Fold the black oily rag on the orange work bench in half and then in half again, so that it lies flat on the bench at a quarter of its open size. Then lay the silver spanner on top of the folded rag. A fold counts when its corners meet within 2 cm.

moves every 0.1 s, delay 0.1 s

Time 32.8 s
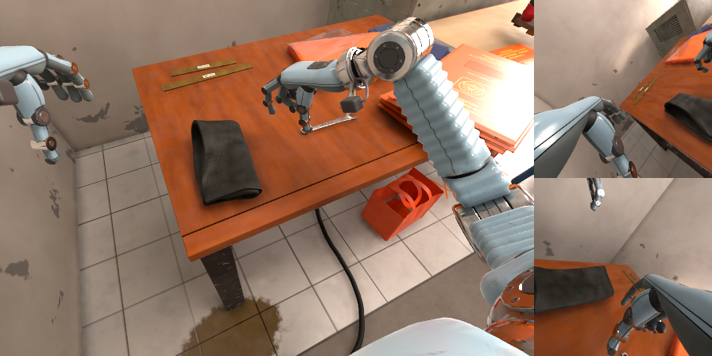C552 R517589363500600499424500565042t516541628i516631628m507569582r490563572l479561563e589584294 L431561325500600500513500401108t516477626i525345627m507345627r489344622l472344603e412577253

R517515519500517500500t500510500i500488500
R516518519500516499500i500495500
R515519518501514499500t500510500i500495500
R514519517501514500500t500510499
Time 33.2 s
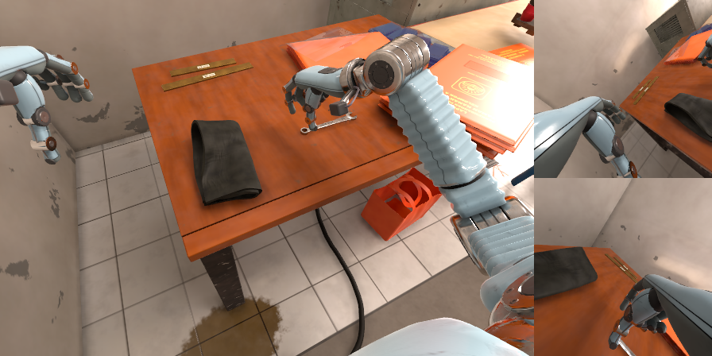C552 R524596372500600500443500582028t516550628i516618628m507569582r490563572l479561563e588587292 L431561325500600500513500401108t516477626i525345627m507345627r489344622l472344603e412577253

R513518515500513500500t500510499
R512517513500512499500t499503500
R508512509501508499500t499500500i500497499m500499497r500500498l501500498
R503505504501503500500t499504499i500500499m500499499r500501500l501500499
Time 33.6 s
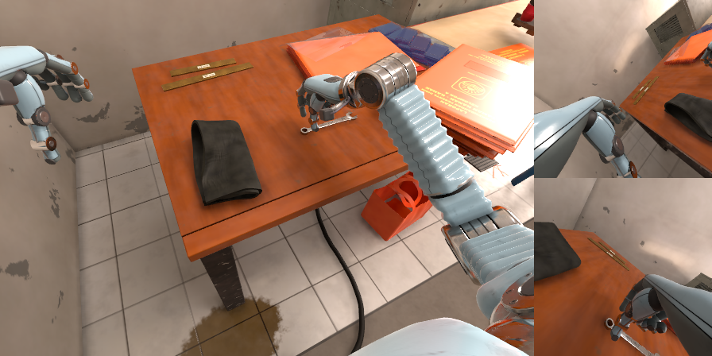C552 R530604379500600500460500592018t517559628i516615628m507570582r490563572l479561563e585591289 L431561325500600500513500401108t516477626i525345627m507345627r489344622l472344603e412577253

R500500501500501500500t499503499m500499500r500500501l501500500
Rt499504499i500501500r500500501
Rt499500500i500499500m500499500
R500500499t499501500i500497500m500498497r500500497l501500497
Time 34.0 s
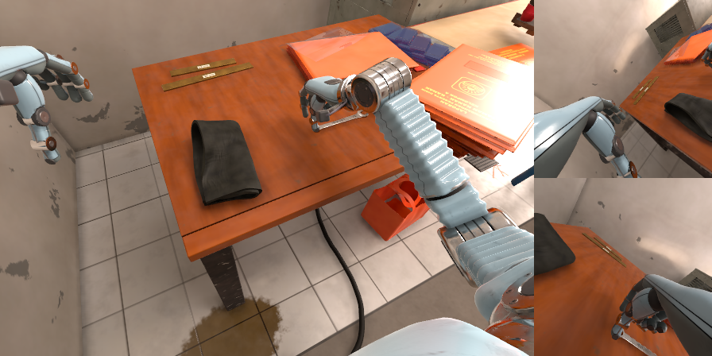C552 R531605380500600500463500593015t517561627i516615627m507570582r491563572l479561563e584591289 L431561325500600500513500401108t516477626i525345627m507345627r489344622l472344603e412577253

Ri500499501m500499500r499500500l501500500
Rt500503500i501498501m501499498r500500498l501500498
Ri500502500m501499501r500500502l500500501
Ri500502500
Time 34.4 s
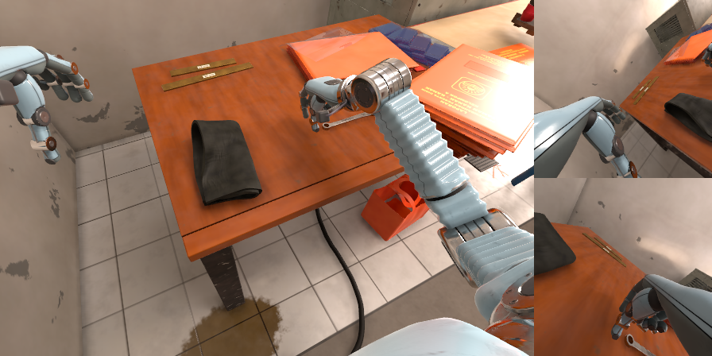C552 R531606380500600500463500593013t517561627i517612628m507570581r491563570l479561561e585591289 L431561325500600500513500401108t516477626i525345627m507345627r489344622l472344603e412577253

Rm500499500
hold
Rl501500500
hold
R502500501
R512501504500499500500e503500497
R523503507
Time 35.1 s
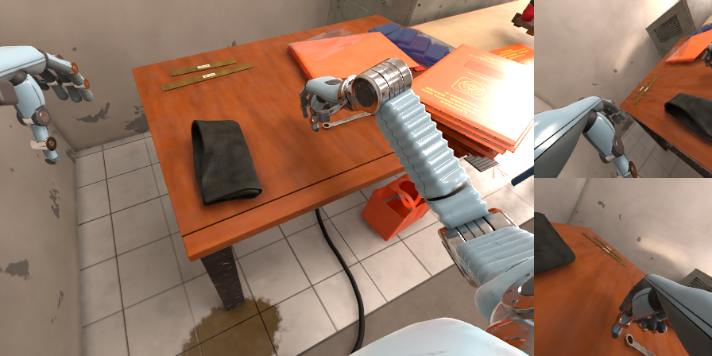C552 R532606380500600500463500593014t517562627i516615628m507570582r491563572l479561563e585591289 L431561325500600500513500401108t516477626i525345627m507345627r489344622l472344603e412577253

R527506509500498500500
R525508509
R517510506
R507511502
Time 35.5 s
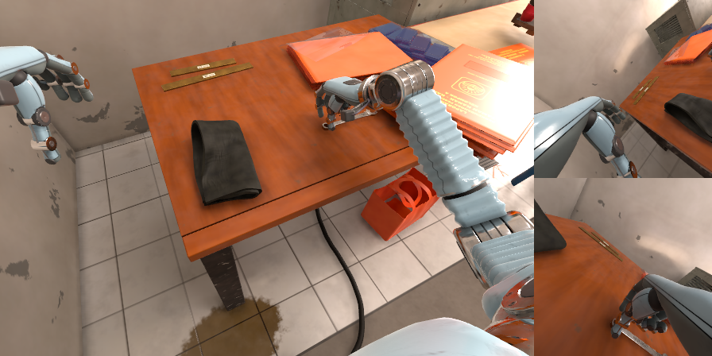C552 R543609384500600500461500592014t517562627i516615628m507570582r491563572l479561563e589590287 L431561325500600500513500401108t516477626i525345627m507345627r489344622l472344603e412578253

R502511500
R500510499
R500506499
hold
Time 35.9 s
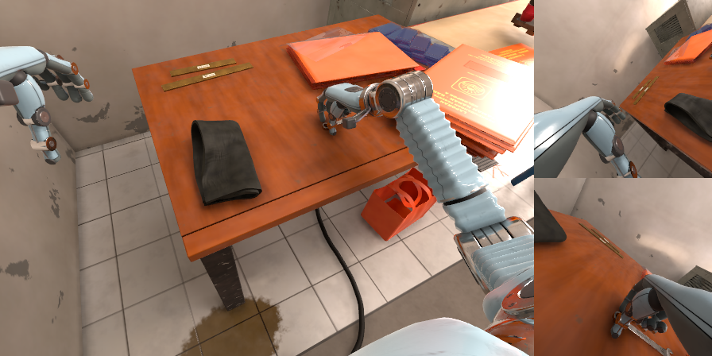C552 R544613385500600500461500592014t517562627i516614627m507570582r491563572l479561563e589591286 L431561325500600500513500401108t516477626i525345627m507345627r489344622l472344603e412578253

Rt499500500i500498500r500500499
Rt499503500i501495500m500499497r500500497l501500498
Rt499506499i501491499m500499496r500499496l501500496
Rt499512498i502484497r500500496
Rt500520496i503478495m501499496r499500496l501500497
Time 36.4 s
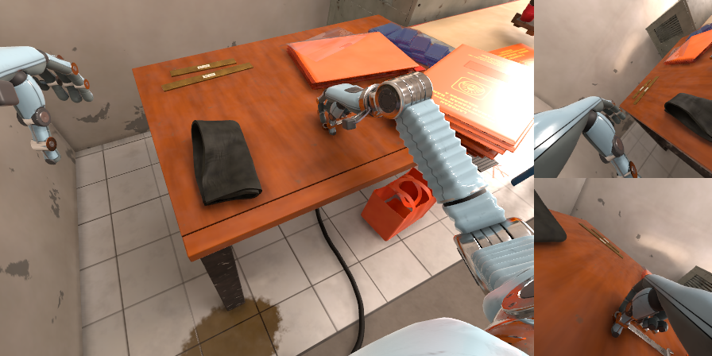C552 R544613385500600501461499592007t517565627i517608626m507570580r491562569l480561560e589591285 L431561325500600500513500401108t516477626i525345627m507345627r489344622l472344603e412578253

Rt500522495i503478495m501499496r499500496l501500497
R499501500500499500500t500520496i502481496m501499496r499500496l501500497
Rt500519495r500500496l500500497
R500501500500500500500i504479495m501499496r500500496l500500497
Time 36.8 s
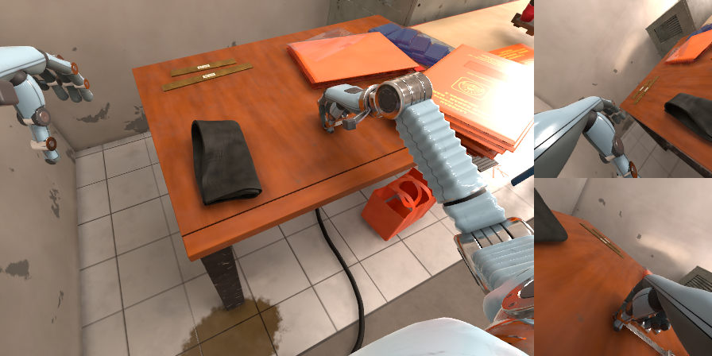C552 R544613385500600500460500592000t518573627i517602626m507567579r491562564l479561556e589591286 L431561325500600500513500401108t516477626i525345627m507345627r489344622l472344603e412578254

Rm501499496r500500496l500500497
Ri504478493m501499496r499501497l500501497
R500501500
R501492500m502499496r499502499l500501498
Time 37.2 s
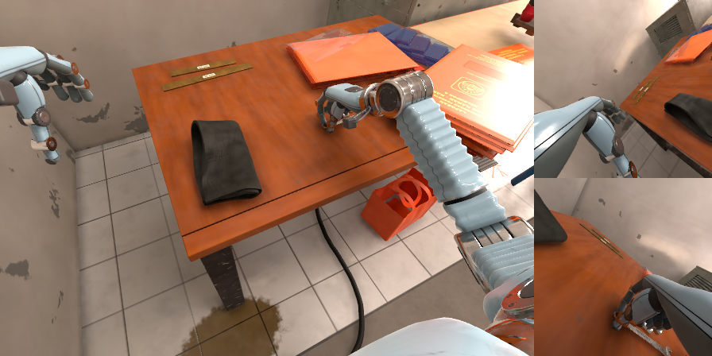C552 R544613384500600500460500592000t519574628i520602626m506563580r491562560l478562552e589591286 L431561325500600500513500401108t516477626i525345627m507345627r489344622l472344603e412578254

R502479501
R501468500500499500500m502499495r500502499
R500463500500497500500
R497458499500494500500
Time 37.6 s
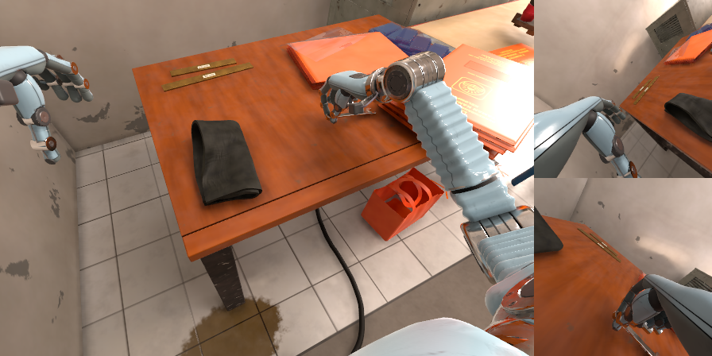C552 R545603384500600500459500591000t519573628i519602626m506562580r490563559l478563551e591588288 L431561325500600500513500401108t516477626i525345627m507345627r489344622l472344603e412577253

R496455498500491500500
R492453496500488500500
R488454494500486500500
R482459491500484500500
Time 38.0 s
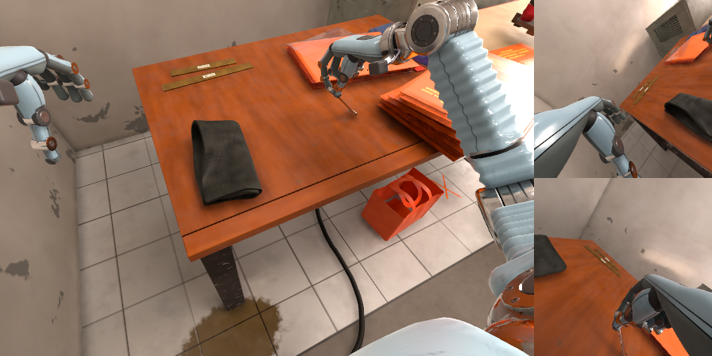C552 R542583383500600500446500584000t519573628i519602626m506562580r490564558l478563551e593578296 L431561325500600500513500401108t516477626i525345627m507345627r489344622l472344603e412578253

R476465489500483500500
R472473487500483500500e489488518
R470478486500482501500
R468482485500482501500
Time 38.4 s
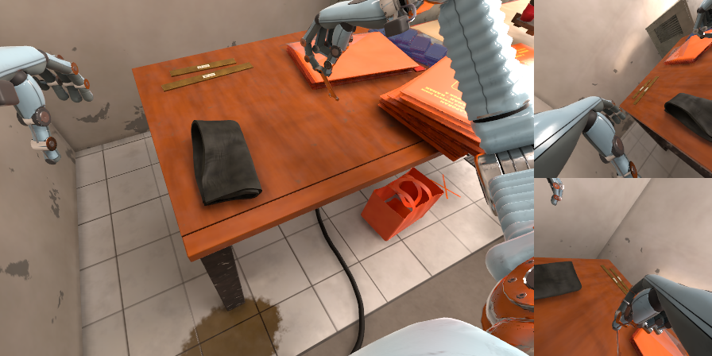C552 R531569378500600500426500567000t519573628i519602626m506562580r490564558l478563551e591569305 L431561325500600500513500401108t516477626i525345627m507345627r489344622l472344603e412577253

R468483485500483500500
R467485485500483500500
R467487485499482500500
R468489485500482501500
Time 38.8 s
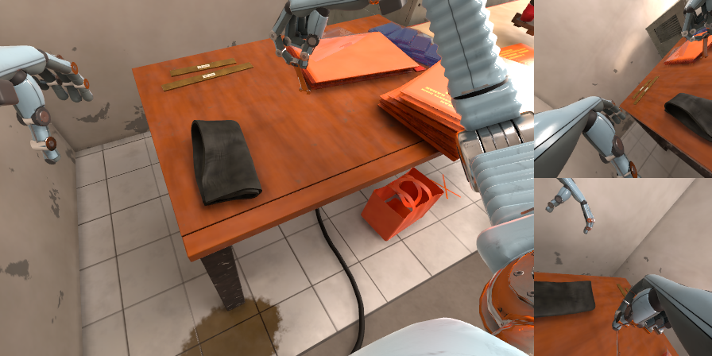C552 R516562371500600500410500545000t519573628i519602626m506562580r490564558l478563551e585565312 L431561325500600500513500401108t516477626i525345627m507345627r489344622l472344603e412577253

R468490486500483501500
R469493486500483500500
R469495486500483500500
R469497485500483501500
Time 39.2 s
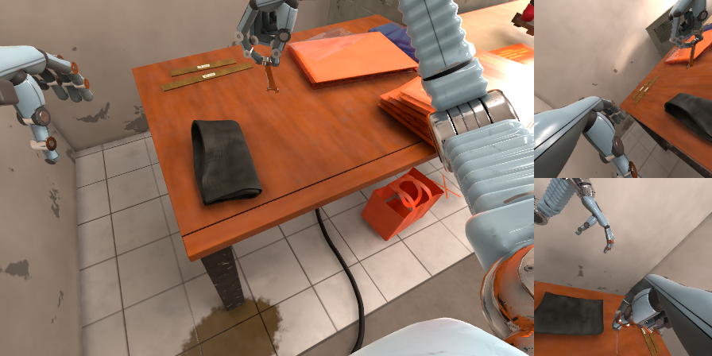C552 R502558365500600500402500518000t519573628i519602626m506562580r490564558l478563551e575561318 L431561325500600500513500401108t516477626i525345627m507345627r489344622l472344603e412577253

R469499485500483501500
R469500486500483500500
R470499486500483500500
R470499486500483500500
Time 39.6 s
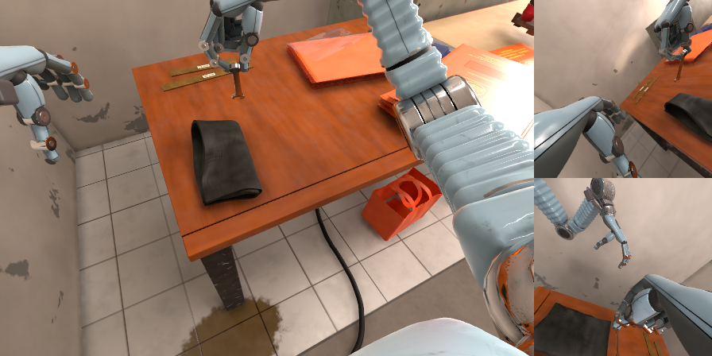C552 R488558359500600500400500492000t519573628i519602626m506562580r490564558l478563551e564559323 L431561325500600500513500401108t516477626i525345627m507345627r489344622l472344603e412577253

R472499487500484500500
R477499489500487501500
R483499492501491501500
R492499495501495500500
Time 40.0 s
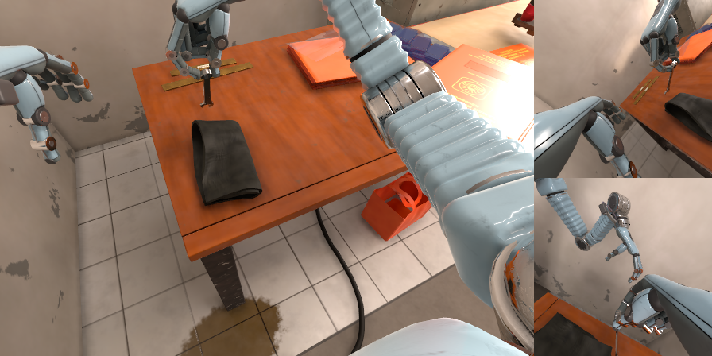C552 R477558354500600500405500469000t519573628i519602626m506562580r490564558l478563551e552556326 L431561325500600500513500401108t516477626i525345627m507345627r489344622l472344603e412577253

R498499498
hold
hold
R501512499
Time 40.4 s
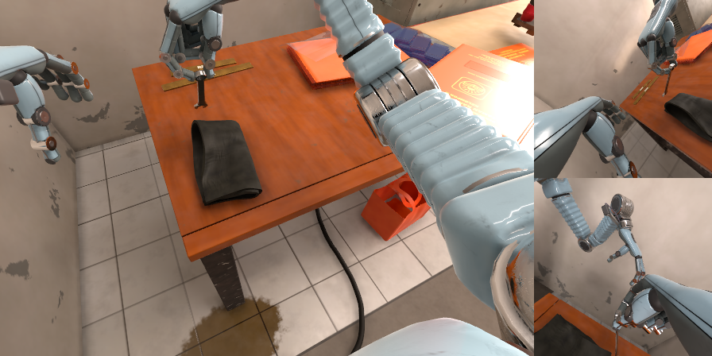C552 R475558353500600500406500467000t519573628i519602626m506562580r490564558l478563551e550555326 L431561325500600500513500401108t516477626i525345627m507345627r489344622l472344603e412577253

R502524498
R502529497
R501528497
R501524496
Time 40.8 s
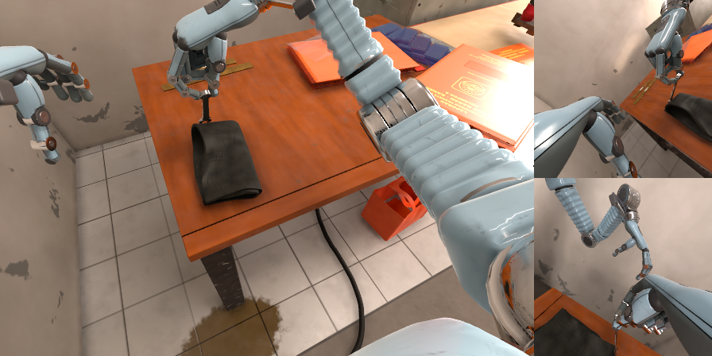C552 R476568352500600500406500467000t519573628i519602626m506562580r490564558l478563551e552561324 L431561325500600500513500401108t516477626i525345627m507345627r489344622l472344603e412577253

R502520494
R505519488500500499500
R506519482501500498500
R506520480501500498500
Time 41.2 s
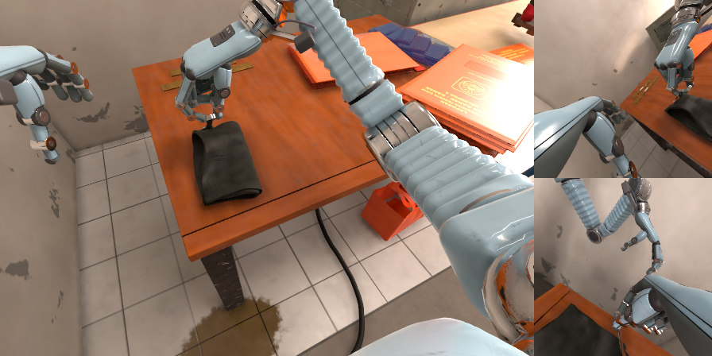C552 R477578348501600501406501467000t519573628i519602626m506562580r490564558l478563551e555568321 L431561325500600500513500401108t516477626i525345627m507345627r489344622l472344603e412577253

R507522480500500498500
R507524481500500497500
R505526483501500497500
R504527485501500498500
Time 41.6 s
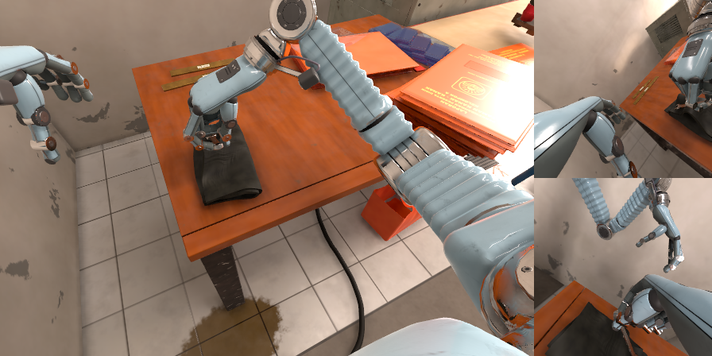C552 R480588340505600502406505467000t519573628i519602626m506562580r490564558l478563551e561576315 L431561325500600500513500401108t516477626i525345627m507345627r489344622l472344603e412577253

R504526488500500498500e505516487
R503524491500500498500
R502521493500500498500
R501517495500499498500
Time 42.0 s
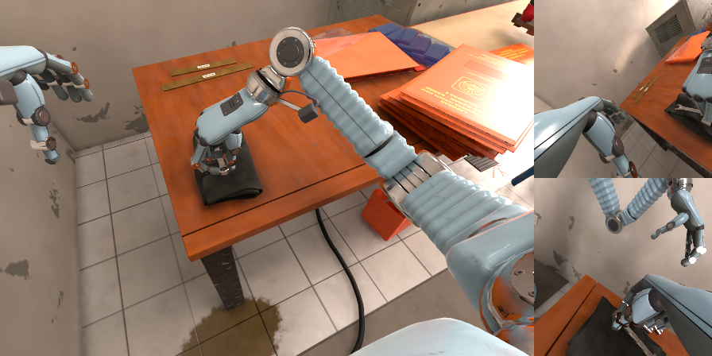C552 R482600335508600503406508468000t519573628i519602626m506562580r490564558l478563551e564583310 L431561325500600500513500401108t516477626i525345627m507345627r489344622l472344603e412577253

R501513497
R500507499
hold
hold
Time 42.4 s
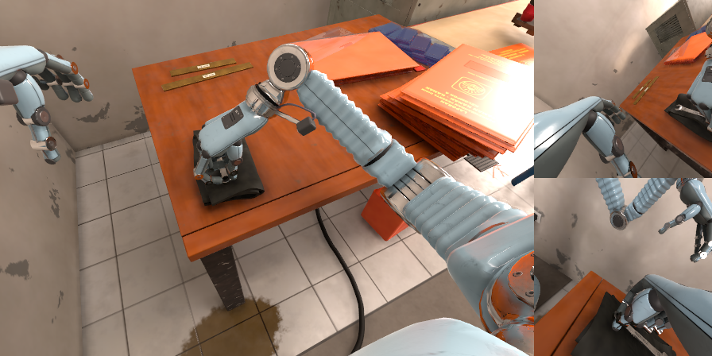C552 R482605334509600503406510467000t519573628i519602626m506562580r490564558l478563551e565585308 L431561325500600500513500401108t516477626i525345627m507345627r489344622l472344603e412577253

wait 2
R500500499501500500500t499513495i501483495m501499497r500501499
Rt500504499i500494499m500500499r500501500
Rt500499499i500501500m500501500r500499500
Rt500496499i501503500m500501500r500499500
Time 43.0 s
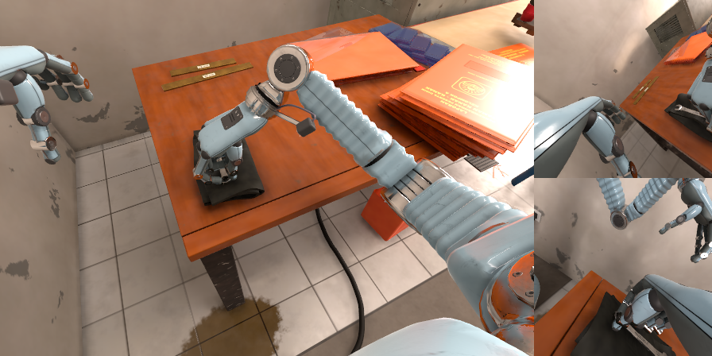C552 R482605334509599504406510467000t519573628i518602626m506561580r491564558l478563551e565585308 L431561325500600500513500401108t516477626i525345627m507345627r489344622l472344603e412577253

Rt500492499i501505500
R501499500t498490499i499509500m501503500r500499505l501499505
Rt498495500i498508501m501504502l501499504
Rt498500500i498504501m501504502r500500510l501499507
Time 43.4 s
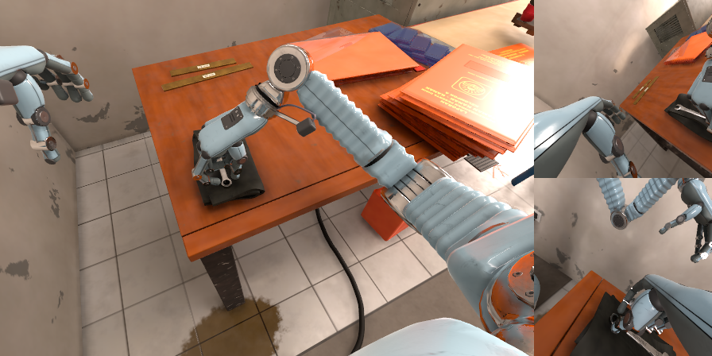C552 R482605334509599504406510467003t519565627i519608627m506562580r491563559l478562552e565585308 L431561325500600500513500401108t516477626i525345627m507345627r489344622l472344603e412577253

Rm501504501l501501504
Rt500505499i499500500l500501504
Rt499505498i499500500m500501499r500500503l501500502
Rt499502499r500500503
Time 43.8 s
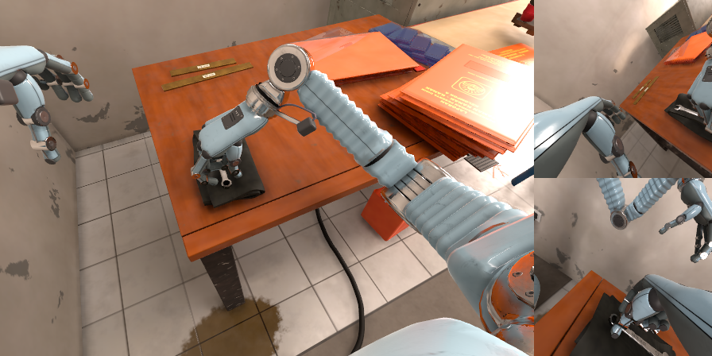C552 R482605334509599504406510467011t517563628i517612627m507569582r491563569l479562559e565585308 L431561325500600500513500401108t516477626i525345627m507345627r489344622l472344603e412577253

Rl501500502
Rl501500502
hold
R500498500l500499501
R500488500l500499501
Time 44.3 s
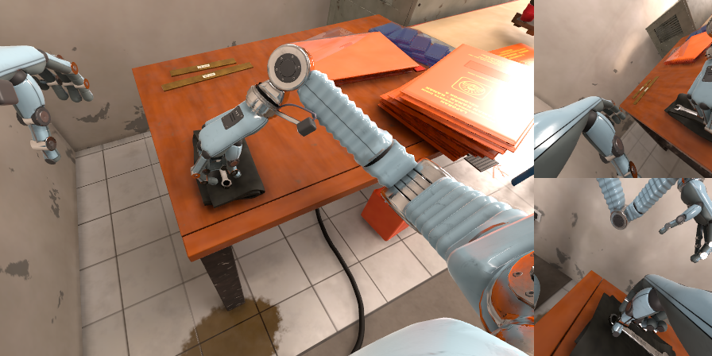C552 R482604334509599504406510467010t517565627i516612627m506569581r491563572l480562562e565585308 L431561325500600500513500401108t516477626i525345627m507345627r489344622l472344603e412577253

R500477500500501500500
R501471501
R504469502500502500500l501500500
R510470507500507501500
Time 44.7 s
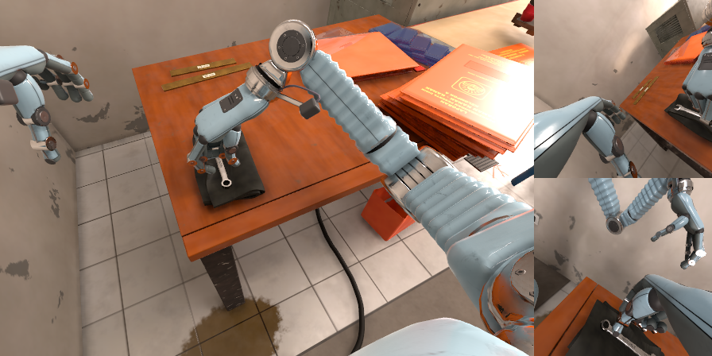C552 R483594334509599504406510468010t517565627i516612627m506569581r491563572l479561563e565581311 L431561325500600500513500401108t516477626i525345627m507345627r489344622l472344603e412577253

R516474513499512502500
R520481516499514502500
R521487517500515502500
R521490517500516503500
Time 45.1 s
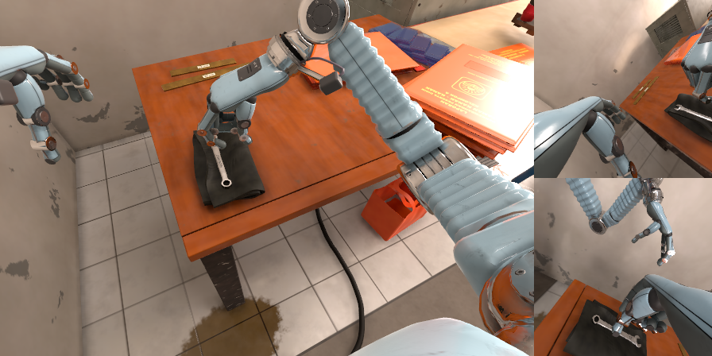C552 R490584340507600502401507486010t517565627i516612627m506569581r491563572l480561562e570577312 L431561325500600500513500401108t516477626i525345627m507345627r489344622l472344603e412577253

R521491517500516503500
R522492517500515502500e515502491
R521492517500515502500
R521492516500515502500
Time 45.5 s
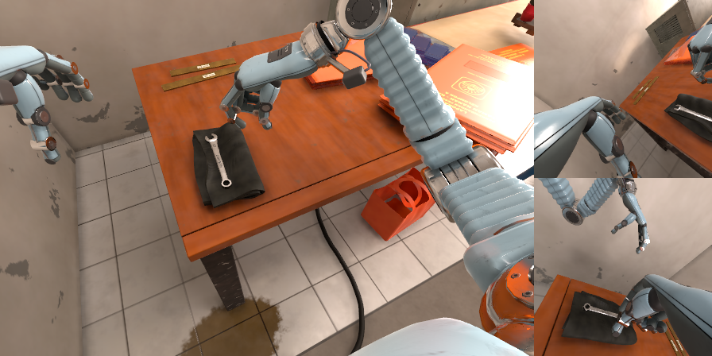C552 R499580348503600500401503510010t517565627i516612627m506569581r491563572l480561562e578577308 L431561325500600500513500401108t516477626i525345627m507345627r489344622l472344603e412577253

R520492515500514502500
R515493512500512502500
R511495508500508501500
R506497504501504500500
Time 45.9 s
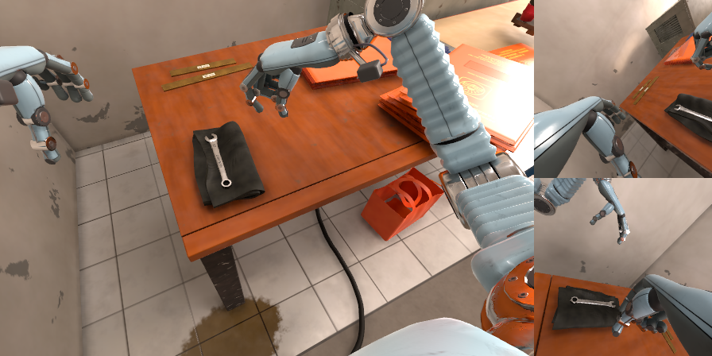C552 R507577354499600500405500530010t517565627i516612627m506569581r491563572l480561562e583577305 L431561325500600500513500401108t516477626i525345627m507345627r489344622l472344603e412577253

hold
hold
hold
R500500500
R497503497500497500500t499499500i500502500
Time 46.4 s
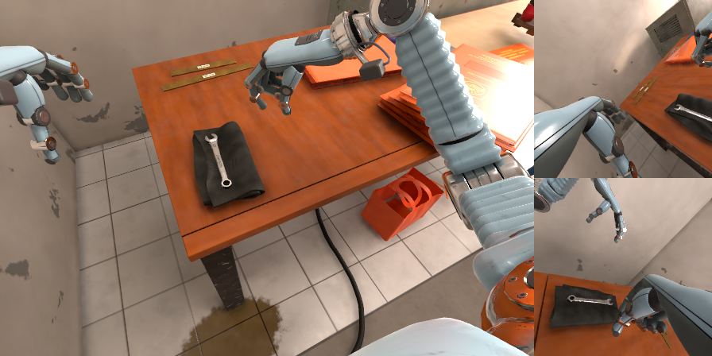C552 R508577355500600500405500532010t517565627i516612627m506569581r491563572l480561562e584577304 L431561325500600500513500401108t516477626i525345627m507345627r489344622l472344603e412577253

R491507492500493500500
R485510487500488500500
R482513483500485500500
R480515481500483500500
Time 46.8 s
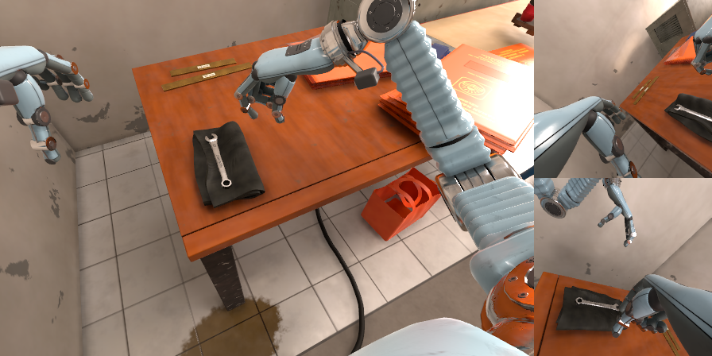C552 R503580350500600500402500519012t517563627i516614627m506569581r491563572l480561562e582578305 L431561325500600500513500401108t516477626i525345627m507345627r489344622l472344603e412577253

R479515481500482500500
R479515481500482500500
R479516481500482500500
R479517481500482500500
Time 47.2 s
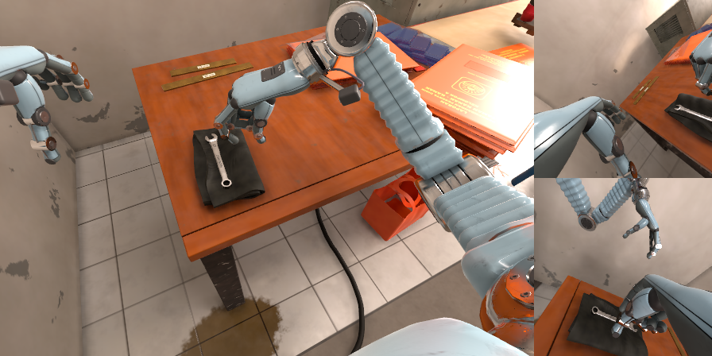C552 R494587342500600500400500491012t517563627i516614627m506569581r491563572l480561562e577581306 L431561325500600500513500401108t516477626i525345627m507345627r489344622l472344603e412577253

R479521481500483500500
R481525484500487500500e482511498
R485527489500492500500
R490526494500496501500
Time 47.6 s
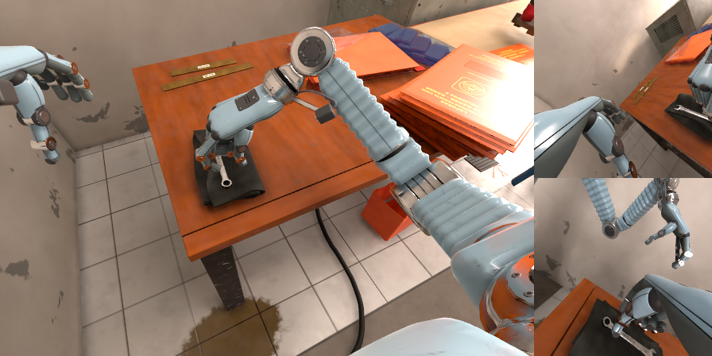C552 R485598335500600500405500468012t517563627i516614627m506569581r491563572l480561562e569584307 L431561325500600500513500401108t516477626i525345627m507345627r489344622l472344603e412577253

R494523497
R497518498500500500500
R499513500
R501509500
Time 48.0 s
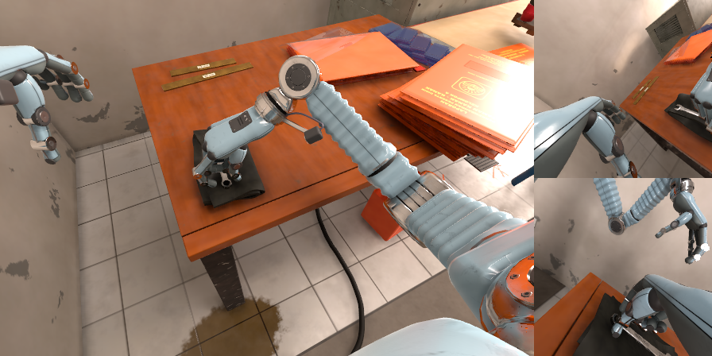C552 R482607333500600500406500466012t517563627i516614627m506569581r491563572l480561562e566588304 L431561325500600500513500401108t516477626i525345627m507345627r489344622l472344603e412577253

R501504499
hold
hold
Rt499504499i500495500
hold
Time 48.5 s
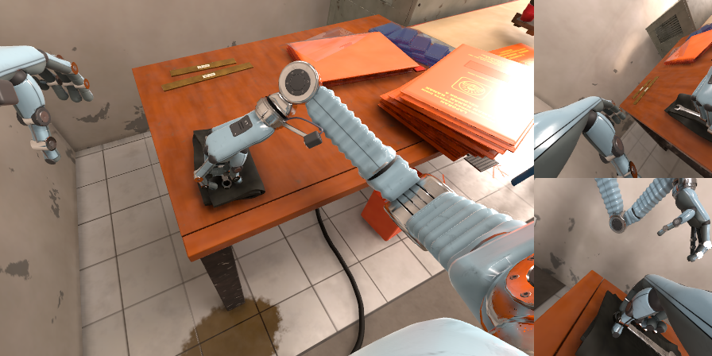C552 R482609333500600500406500466012t517563627i516614627m506569581r491563572l480561562e567589303 L431561325500600500513500401108t516477626i525345627m507345627r489344622l472344603e412577253

Rt500504499i500495500
Rt499505502i500495500
Rt499505500i500495500
Rt499506499i500495500
